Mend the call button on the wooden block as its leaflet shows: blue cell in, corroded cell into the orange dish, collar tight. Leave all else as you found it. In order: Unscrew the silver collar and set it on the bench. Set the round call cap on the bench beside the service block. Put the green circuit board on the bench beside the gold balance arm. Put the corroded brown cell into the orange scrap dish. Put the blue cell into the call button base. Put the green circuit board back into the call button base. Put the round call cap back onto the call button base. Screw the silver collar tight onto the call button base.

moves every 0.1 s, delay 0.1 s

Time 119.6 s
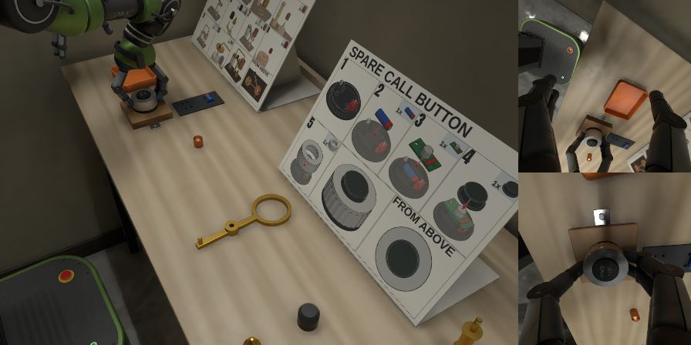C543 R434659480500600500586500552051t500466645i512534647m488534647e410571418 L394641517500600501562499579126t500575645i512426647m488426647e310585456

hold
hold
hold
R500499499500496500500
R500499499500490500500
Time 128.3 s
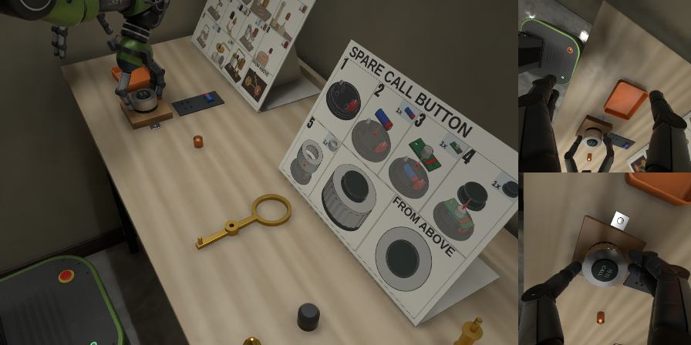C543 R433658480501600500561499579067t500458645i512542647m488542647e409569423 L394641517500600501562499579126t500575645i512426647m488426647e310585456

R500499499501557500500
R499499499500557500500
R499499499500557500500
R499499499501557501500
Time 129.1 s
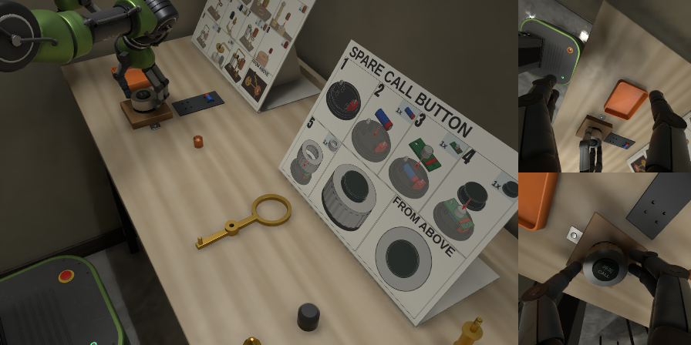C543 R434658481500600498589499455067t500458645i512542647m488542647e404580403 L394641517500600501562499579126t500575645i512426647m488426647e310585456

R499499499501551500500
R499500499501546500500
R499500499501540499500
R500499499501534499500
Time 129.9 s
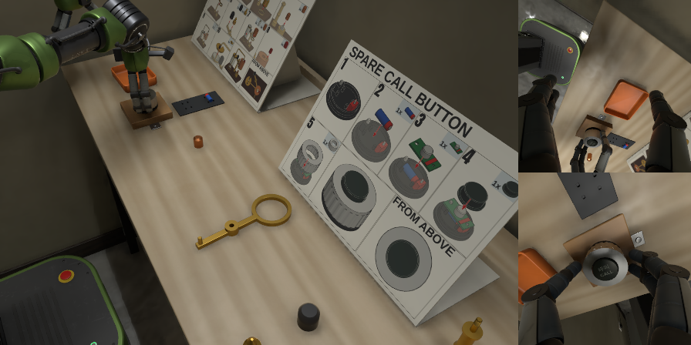C543 R434658480499600500513500401067t500458645i512542647m488542647e394585390 L394641517500600501562499579126t500575645i512426647m488426647e310585456

hold
Rt500501500i500500499m500499499
Rt500510500i500491499m500491499
Rt500501501i500499500m500499500
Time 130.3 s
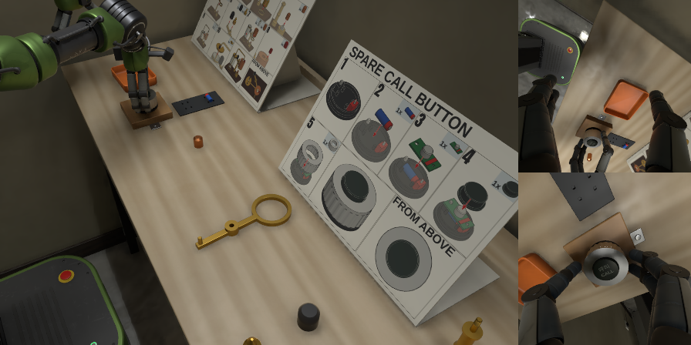C543 R434658480499600499509499400066t500458645i512542647m488541647e394585389 L394641517500600501562499579126t500575645i512426647m488426647e310585456

Rt500508500i500494500m500495500
Rt500504500m500496500
Rt500505500i500495500m500495500
Ri500498500m500498500
Rt500512498i500492499m500492499
Rt500520494i500485497m500485497
Rt500524493i500482496m500482496
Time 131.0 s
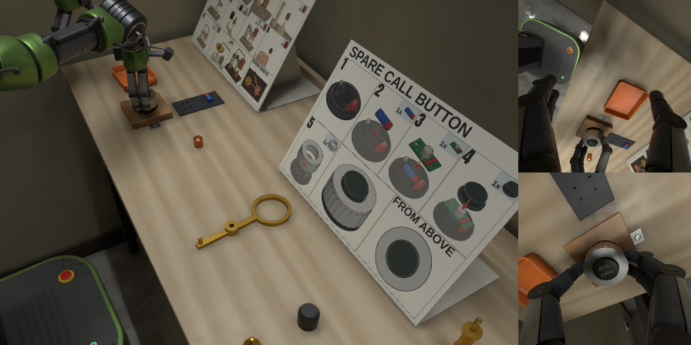C543 R434658480499600499509499400051t500467645i512535647m488535647e394585389 L394641517500600501562499579126t500575645i512426647m488426647e310585456

Ri500482496
Rt500523493i500481496m500481496
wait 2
R500499498501495500500
R500499498501488500500
R500499498500477500500
R500499499500468500500
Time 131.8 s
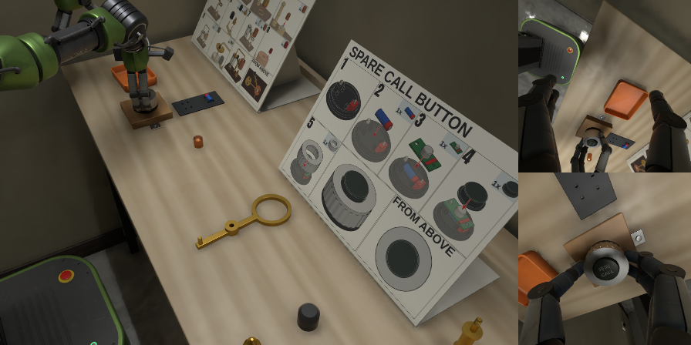C543 R434658480499600500514500401051t500467645i512535646m488534646e394585390 L394641517500600501562499579126t500575645i512426647m488426647e310585456

R500499499500460500500
R500499499501456500500
R500499499501454500500
R500498499500453501500
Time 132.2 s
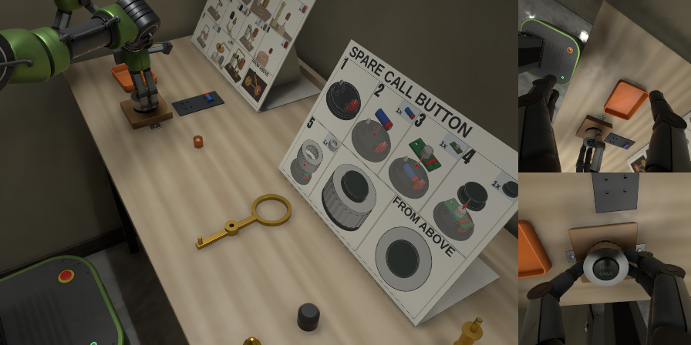C543 R434658480500600499554499416051t500467645i512535646m488534646e398583394 L394641517500600501562499579126t500575645i512426647m488426647e310585456

R500498499500452501500
R500498499500452501500
R500499498500452500500
R500498499500453500500
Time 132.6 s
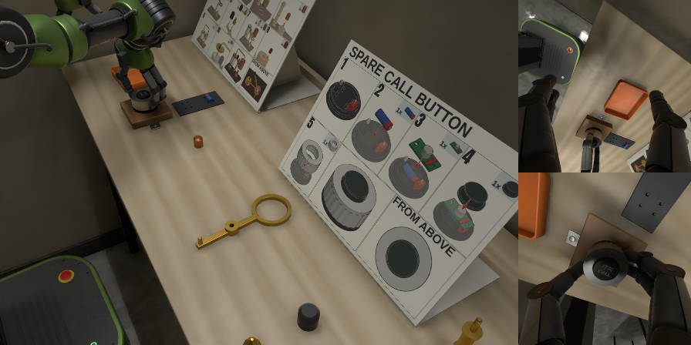C543 R434658480500600499591499458051t500467645i512535646m488534646e404580403 L394641517500600501562499579126t500575645i512426647m488426647e310585456

R500498499500453500500
R500498499500453501500
R500498499500455501500
R500498499499458501500
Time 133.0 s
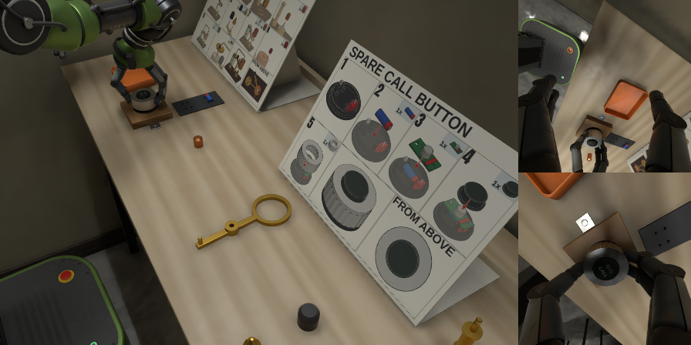C543 R434658480501600500599499513051t500467645i512535646m488534646e408575412 L394641517500600501562499579126t500575645i512426647m488426647e310585456

R500498499499466500500
R500498499499475500500
R500498499500486500500
hold
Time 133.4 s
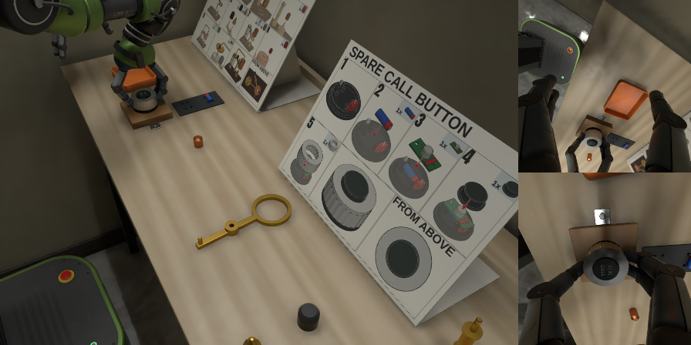C543 R434658480501600499584500555051t500467645i512535646m488534646e410571419 L394641517500600501562499579126t500575645i512426647m488426647e310585456

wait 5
R500497500
R500496500
R500494500
R500492501
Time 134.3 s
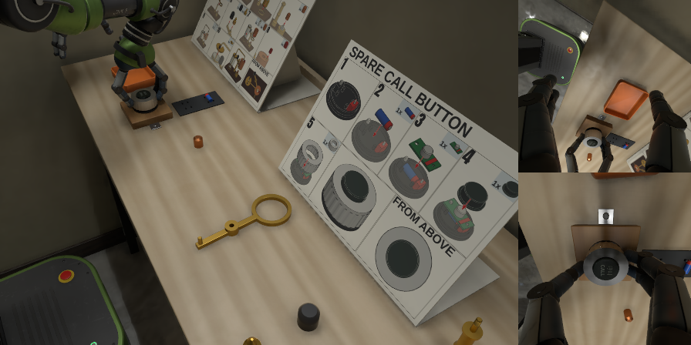C543 R434658480501600500582500557051t500467645i512535646m488534646e409571419 L394641517500600501562499579126t500575645i512426647m488426647e310585456

R499499499
R500500500
hold
hold
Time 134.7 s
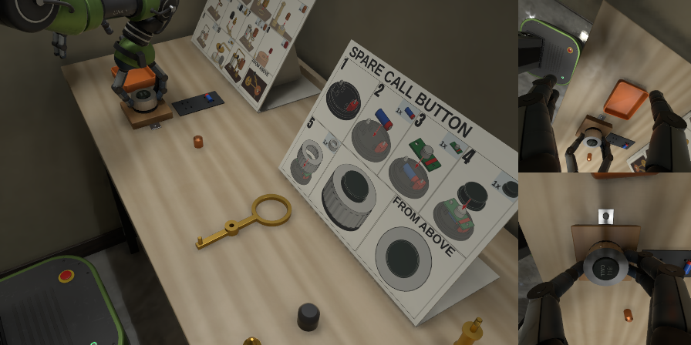C543 R434658480501600500582500557051t500467645i512535646m488534646e409571419 L394641517500600501562499579126t500575645i512426647m488426647e310585456

hold
hold
R500498500500494500500
R500498500500488500500
R500498500500478500500
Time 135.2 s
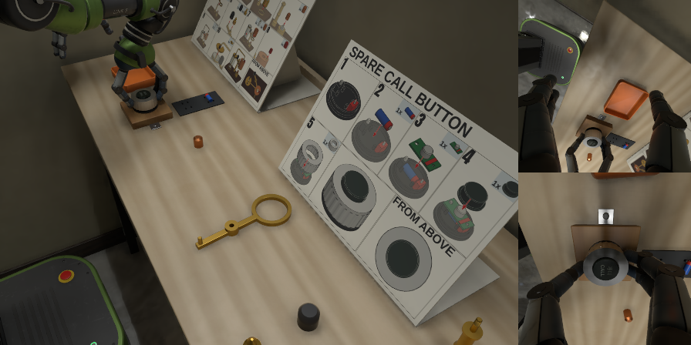C543 R434658480501600500581499558051t500466645i512534646m488534646e410571419 L394641517500600501562499579126t500575645i512426647m488426647e310585456

R500498500500469500500
R500498500500463500500
R500498500500459500500
R499497500500458500500
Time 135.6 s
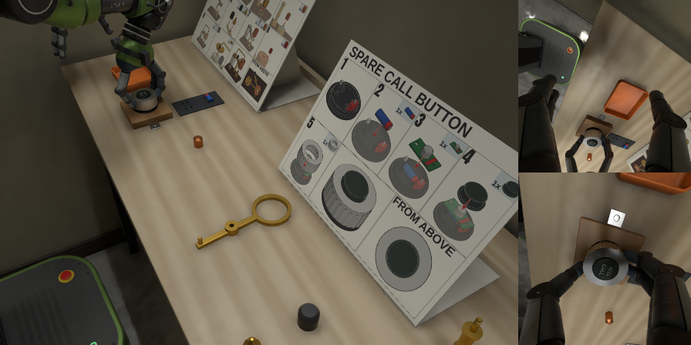C543 R434658480501600500559499581051t500466645i512534646m488534646e409569422 L394641517500600501562499579126t500575645i512426647m488426647e310585456

R499497500499458500500
R500497500499458500500
R500497500499458500500
R500497500500457500500
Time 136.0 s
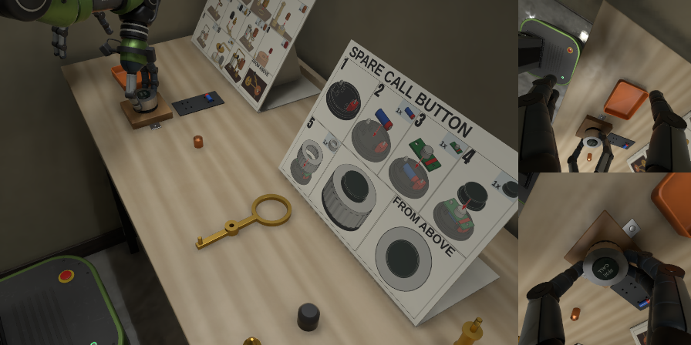C543 R434658480500600500513500599051t500466645i512534646m488534646e406569423 L394641517500600501562499579126t500575645i512426647m488426647e310585456

R499497500500457499500
R499497500500459499500
R499496500500461499500
R499496500500468500500
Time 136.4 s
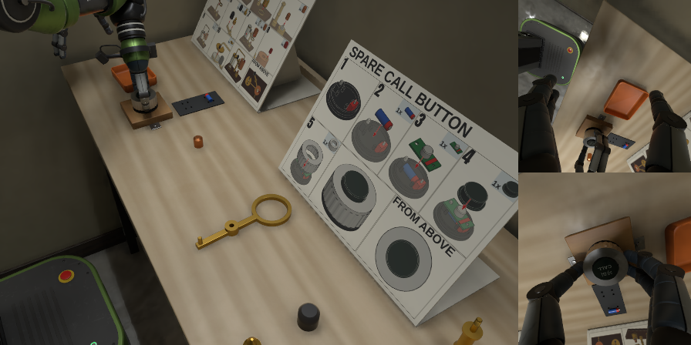C543 R434658480500600501464499593051t500466645i512534646m488534646e401573419 L394641517500600501562499579126t500575645i512426647m488426647e310585456

R499496500500476499500
R499496500500486499500
hold
hold
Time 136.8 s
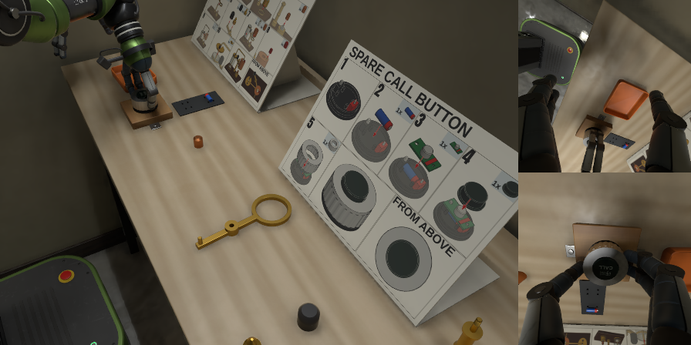C543 R434658480500600501437500578051t500466645i512534646m488534646e398576415 L394641517500600501562499579126t500575645i512426647m488426647e310585456

hold
R499497500500494500500
R500497500500488500500
R500496500500478500500
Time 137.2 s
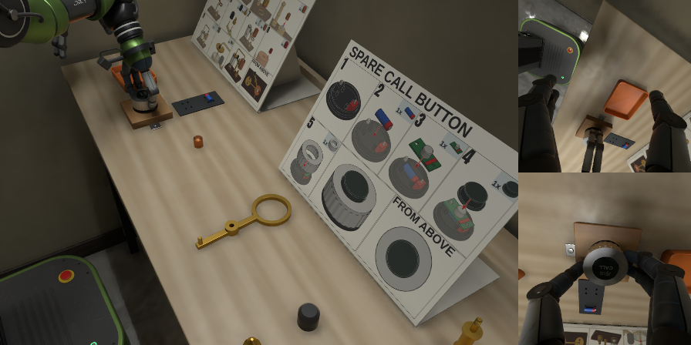C543 R434658480500600501435499576051t500466645i512534646m488534646e398576415 L394641517500600501562499579126t500575645i512426647m488426647e310585456

R500496500500470499500
R499496500500464499500
R499497500500461499500
R499497500500460500500
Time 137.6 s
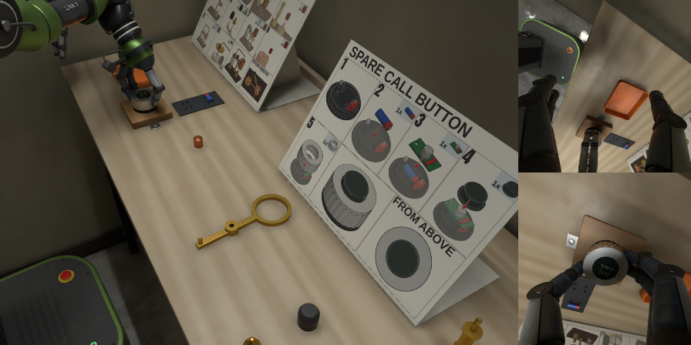C543 R434658480500600501415499552051t500466645i512534646m488534646e395579409 L394641517500600501562499579126t500575645i512426647m488426647e310585456

R499497500500460500500
R499496500501460499500
R499496500501460499500
R499496500501460499500
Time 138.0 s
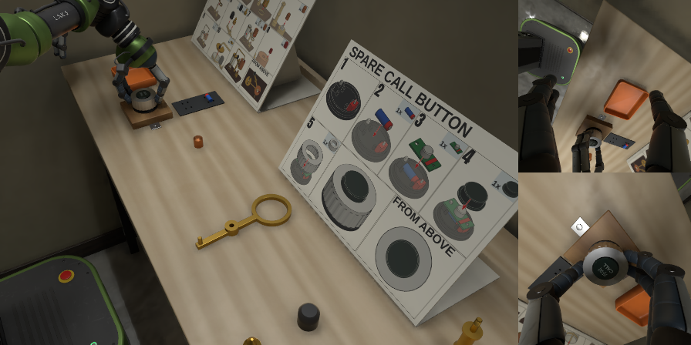C543 R434658480499600500400499507051t500466645i512534646m488534646e393582401 L394641517500600501562499579126t500575645i512426647m488426647e310585456

R499496500501460500500
R499496500501461500500
R499496500501463500500
R499497499501470499500
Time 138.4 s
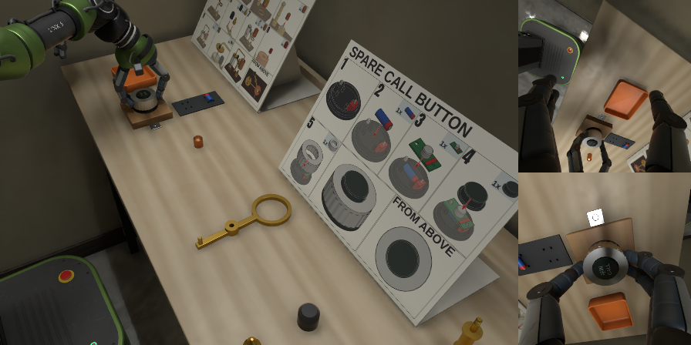C543 R434658480499600500409499459051t500466645i512534646m488534646e391584393 L394641517500600501562499579126t500575645i512426647m488426647e310585456

R499500497500478499500
R500500498500487500500
hold
hold
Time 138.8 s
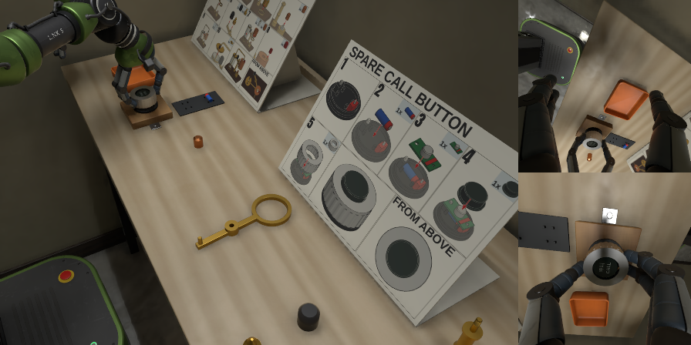C543 R434657480500600500425500434051t500466645i512534646m488534647e391585390 L394641517500600501562499579126t500575645i512426647m488426647e310585456

hold
hold
hold
R499498499
R500496499
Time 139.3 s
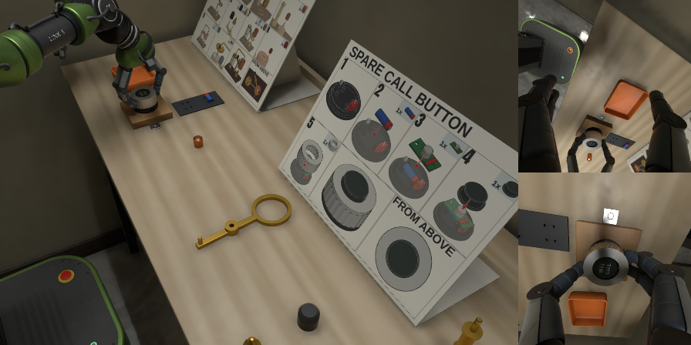C543 R434657480499600500426499433051t500466645i512534646m488534647e391585389 L394641517500600501562499579126t500575645i512426647m488426647e310585456

R500495499
R500493499
R499493499
R499492499
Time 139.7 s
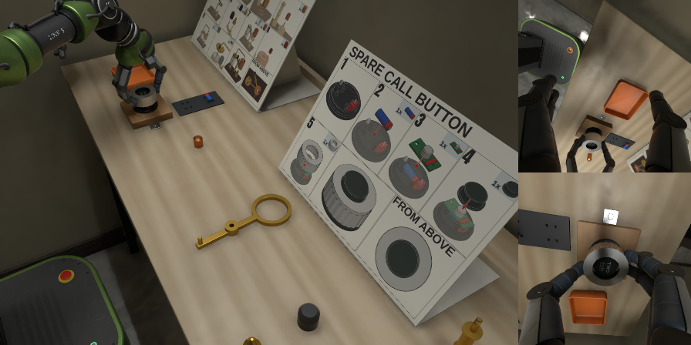C543 R434655480499600500426499433051t500466645i512534646m488534647e391585389 L394641517500600501562499579126t500575645i512426647m488426647e310585456

R499492499
R500492500
R500492499
R500492499
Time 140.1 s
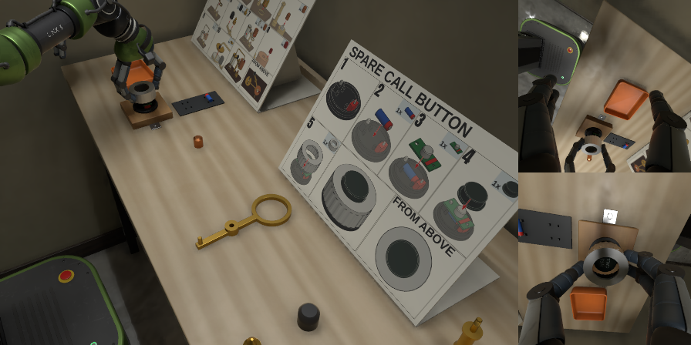C543 R434653480499600500426499433051t500466645i512534646m488534647e390585389 L394641517500600501562499579126t500575645i512426647m488426647e310585456

R499492499
R499492499
R499492499
R499492499
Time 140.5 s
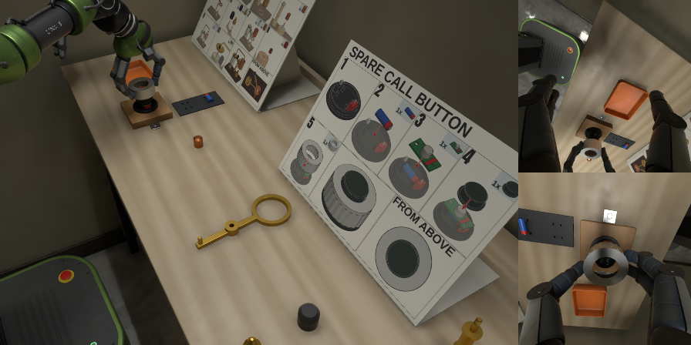C543 R434650480499600500426500433051t500466645i512534646m488534647e390585388 L394641517500600501562499579126t500575645i512426647m488426647e310585456

R499492499
R499494499
R500496499
R500497499
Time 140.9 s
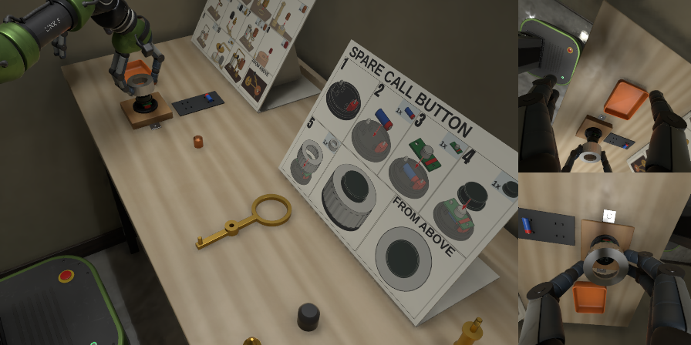C543 R434648480499600500426499433051t500466645i512534646m488534647e390585388 L394641517500600501562499579126t500575645i512426647m488426647e310585456

R500498499
hold
hold
R501499494500502500500
R503498487500504500500
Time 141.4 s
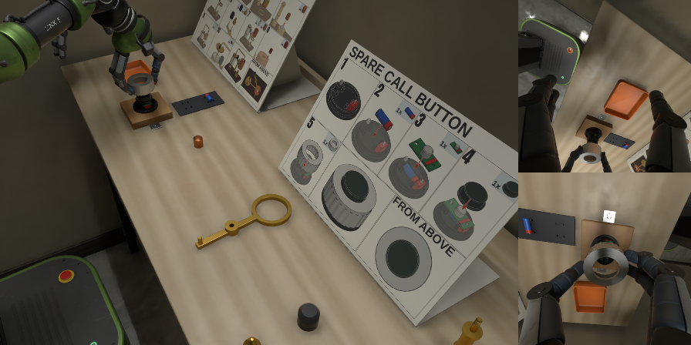C543 R434648480499600500426499433051t500466645i512534646m488534647e390585388 L394641517500600501562499579126t500575645i512426647m488426647e310585456

R506497477500508500500
R510497469500511500500
R512498462500514500500
R512499456500516500500
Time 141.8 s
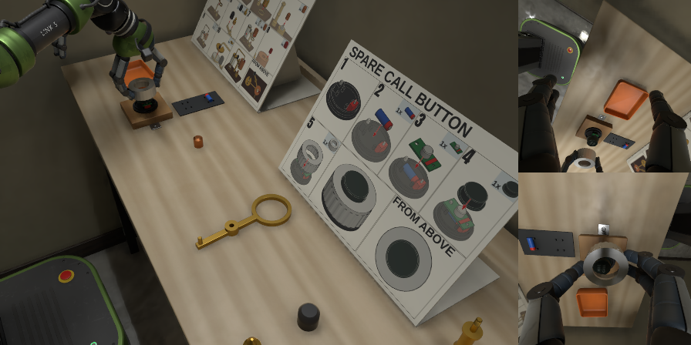C543 R438647470499600500418499443051t500466645i512534646m488534647e388586382 L394641517500600501562499579126t500575645i512426647m488426647e310585456

R511500455500517499500
R510501455500517499500
R510504455500517499500
R510506455500518500500
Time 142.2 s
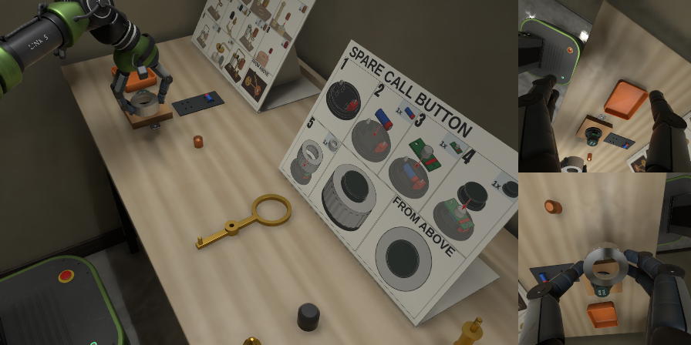C543 R441647457499600501409500458051t500466645i512534646m488534647e385587374 L394641517500600501562499579126t500575645i512426647m488426647e310585456

R509508455500518500500
R509511456499517500500
R509514457499517500500
R509518459500516500500
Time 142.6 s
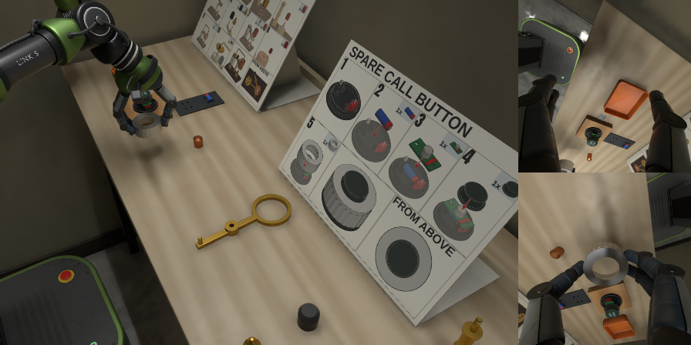C543 R444650441499600501402499478051t500466645i512534646m488534647e380586367 L394641517500600501562499579126t500575645i512426647m488426647e310585456

R508524466500513499500
R506528474500509499500
R504526484499506499500
R502520491t500523494m500481495
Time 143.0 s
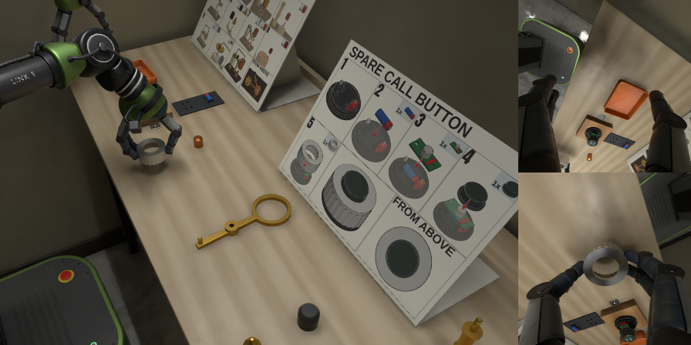C543 R447659430499600501400500493051t500466645i512534646m488534647e377586363 L394641517500600501562499579126t500575645i512426647m488426647e310585456

R501511496
hold
hold
R499500500
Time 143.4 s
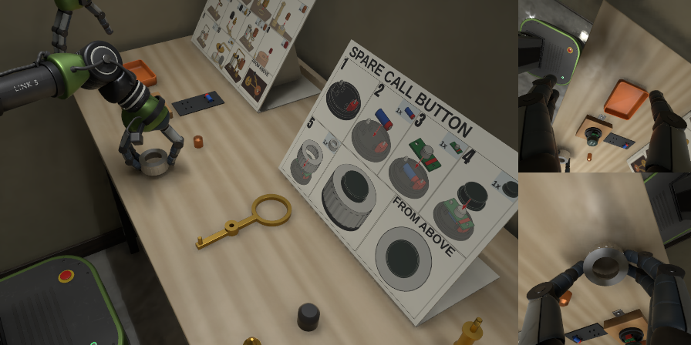C543 R448663429500600501400500495051t500466645i512534646m488534646e377586364 L394641517500600501562499579126t500575645i512426647m488426647e310585456

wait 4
R499500499
hold
R499501499
R499501499
R499502499
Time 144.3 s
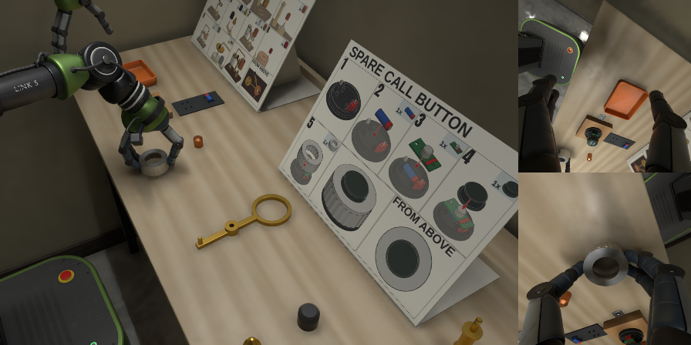C543 R448663429500600501400500495051t500466645i512534646m488534646e377586364 L394641517500600501562499579126t500575645i512426647m488426647e310585456

R499502499
R499503499
R499503500
R499503500
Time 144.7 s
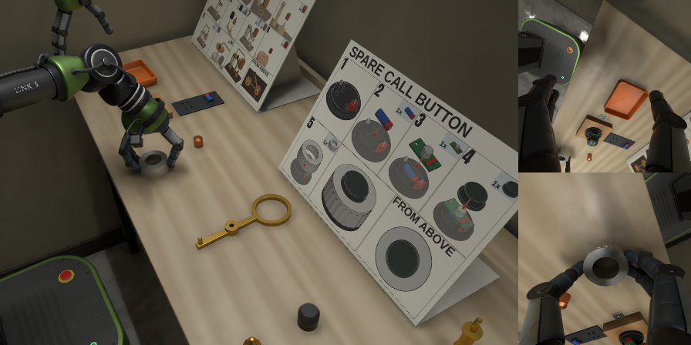C543 R448664428500600501400500495051t500466645i512534646m488534646e377586364 L394641517500600501562499579126t500575645i512426647m488426647e310585456

R499502499
R499502499
R499503499
R499503499
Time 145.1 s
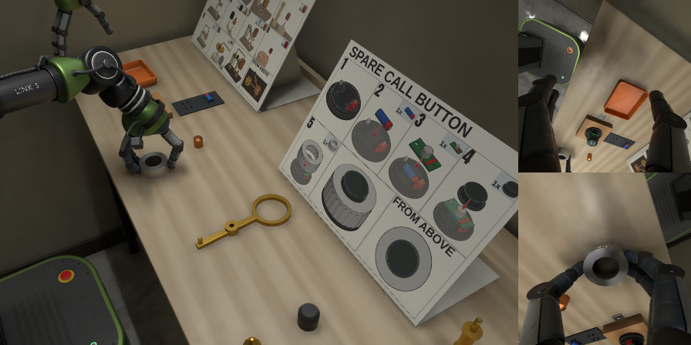C543 R448665429500600501400500495051t500466645i512534646m488534646e377586364 L394641517500600501562499579126t500575645i512426647m488426647e310585456

R499499499
hold
hold
hold
hold
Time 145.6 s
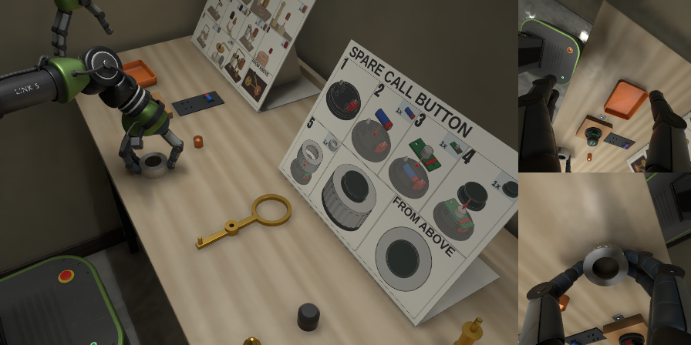C543 R447665428500600500400500495051t500466645i512534646m488534646e377586364 L394641517500600501562499579126t500575645i512426647m488426647e310585456

hold
Rt500519496i500484497m500484497
Rt500508499i500493499m500493499
Rt500499500i500501500m500501500
Rt500499500i500502500m500502500
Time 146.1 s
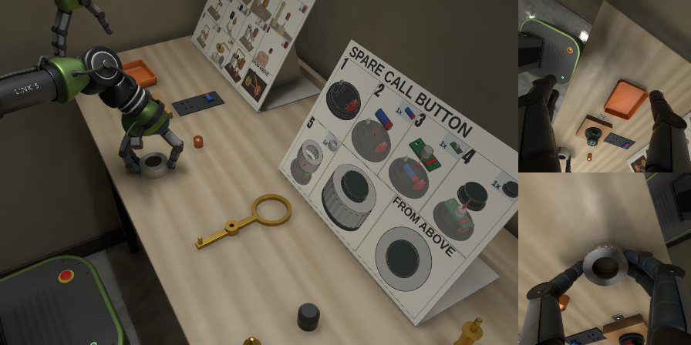C543 R447665428500600501400500495053t500465645i512535646m488535646e377586364 L394641517500600501562499579126t500575645i512426647m488426647e310585456

Rt500498500i500503500m500503500
Rt500497500i500504500m500504500
Rt500492500i500507500m500507500
Ri500505500
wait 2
